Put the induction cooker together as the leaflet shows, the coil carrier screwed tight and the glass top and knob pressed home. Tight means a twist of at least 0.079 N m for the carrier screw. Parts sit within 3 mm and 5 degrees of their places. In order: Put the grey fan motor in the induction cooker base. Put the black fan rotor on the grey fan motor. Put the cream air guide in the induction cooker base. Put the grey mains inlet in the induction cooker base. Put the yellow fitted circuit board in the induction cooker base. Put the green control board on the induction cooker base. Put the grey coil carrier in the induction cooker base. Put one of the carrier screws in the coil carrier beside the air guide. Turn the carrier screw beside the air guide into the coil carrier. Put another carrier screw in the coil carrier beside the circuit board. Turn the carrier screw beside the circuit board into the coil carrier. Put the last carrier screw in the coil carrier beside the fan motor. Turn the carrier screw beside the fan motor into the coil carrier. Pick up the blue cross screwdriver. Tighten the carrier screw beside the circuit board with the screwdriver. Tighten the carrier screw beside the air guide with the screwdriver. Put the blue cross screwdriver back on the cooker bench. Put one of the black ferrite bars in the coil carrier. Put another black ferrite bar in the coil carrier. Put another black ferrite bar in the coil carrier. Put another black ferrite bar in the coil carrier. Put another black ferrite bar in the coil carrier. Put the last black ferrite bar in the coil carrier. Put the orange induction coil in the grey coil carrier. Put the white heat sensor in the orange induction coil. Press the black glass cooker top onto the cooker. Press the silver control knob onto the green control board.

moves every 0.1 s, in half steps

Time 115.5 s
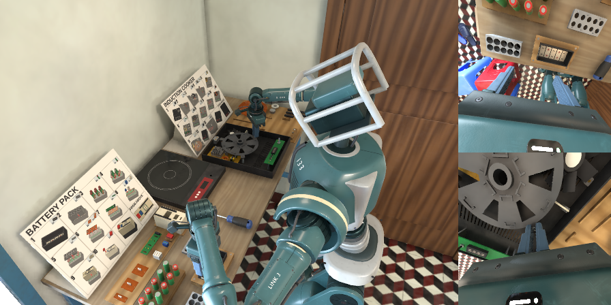C540 R519754586500600499473501596008e592691571 L474726396500600500539500592080e498683326

R500498500500610500500
R500498500500610500500
R500498500500610500500
R500498500500610500500
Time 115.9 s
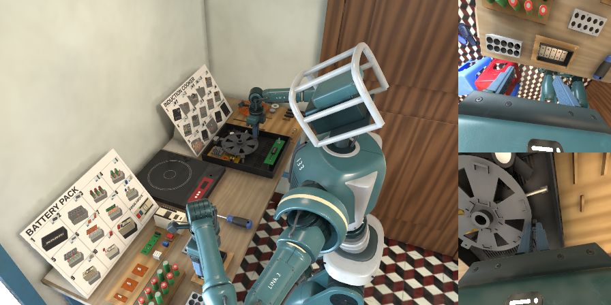C540 R519754586500600499553501585008e592691571 L474726396500600500539500592080e498683326

R500498500500610500500
R500498500500612500500
R500498500500612500500
R500498500500610500500
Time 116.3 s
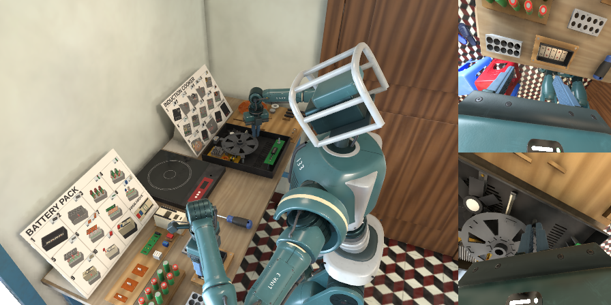C540 R519754586500600499598500517008e592692571 L474726396500600500539500592080e498683326

R500498500500610500500
R500498498500612500500e500496500
R500498498500612500500
R500498500500610500500
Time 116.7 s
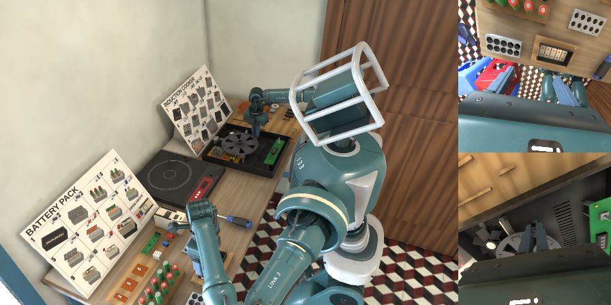C540 R519754586500600499579500438008e592692571 L474726396500600500539500592080e498683326

R500498500500610500500
R500498500500610500500
R500498500500602500514
R500498500500564500505
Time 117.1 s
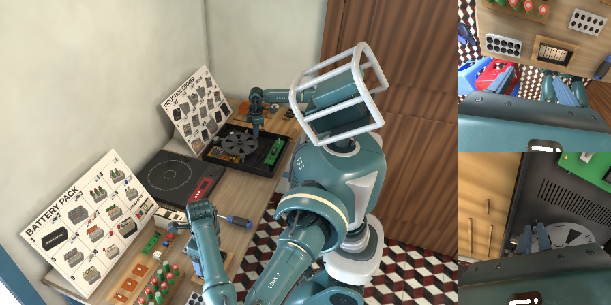C540 R519754586500600500514500401014e592693570 L474726396500600500539500592080e498683326

R500500498500516500500
R500502498500458500500
R500502500500412500500
R500500500500392500500
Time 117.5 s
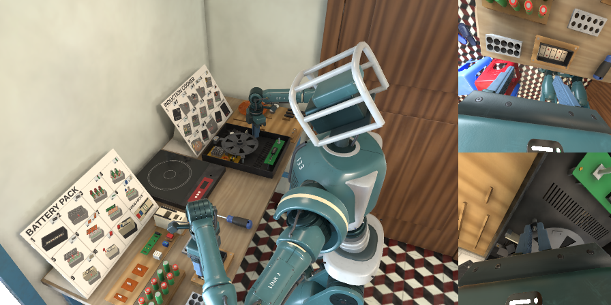C540 R519754586500600500552500414013e592693571 L474726396500600500539500592080e498683326

R500500500500390500500
R500500500500390500500
R500500500500390500500
R500500500500388500500e500490502
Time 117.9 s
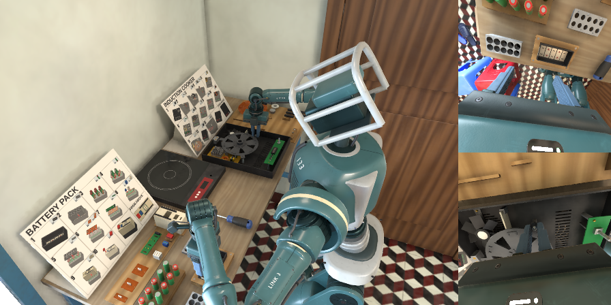C540 R519754585500600499598500481013e592693571 L474726396500600500539500592080e498683326

R500500500500388500500
R500498502500390500500
R502500500500390500500
R500500500500390500500
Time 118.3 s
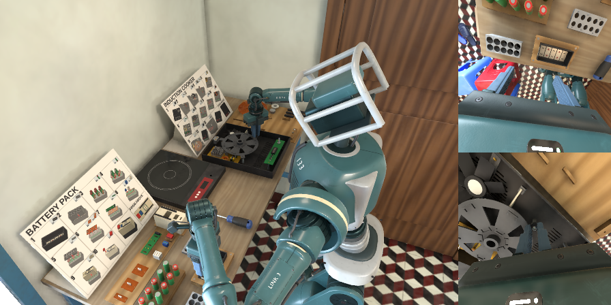C540 R519754585500600499580500560013e592691571 L474726396500600500539500592080e498683326

R500500500500390500500
R500500500500390502500
R500500500500390502500
R500500500500390500500
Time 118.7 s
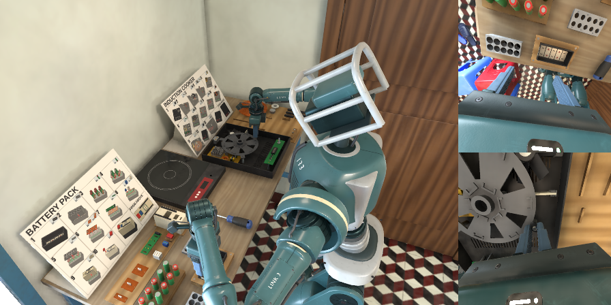C540 R519754586500600499509501600013e593691571 L474726396500600500539500592080e498683326

R500500500500388500500
R500500500500388500500
R500500500500390500500
R500500500500390500500
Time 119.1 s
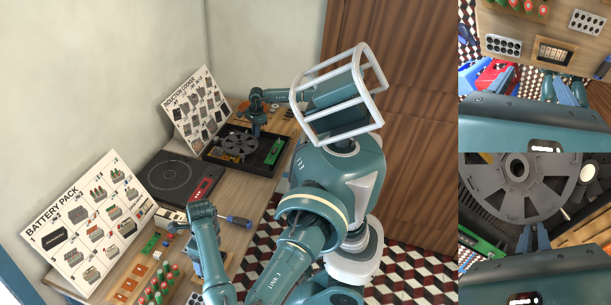C540 R519754586500600499432501573013e592691571 L474726396500600500539500592080e498683326

R500500500500390500500
R500500500500390500500e498490502
R500500500500390500500
R500500502500390500500
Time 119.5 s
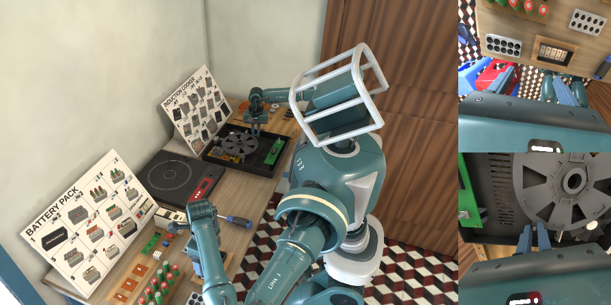C540 R519754586500600499400500499013e592690571 L474726396500600500539500592080e498683326

R500500500500390500500
R500500500500388500500
R500500500500390500500
R500500500500390500500
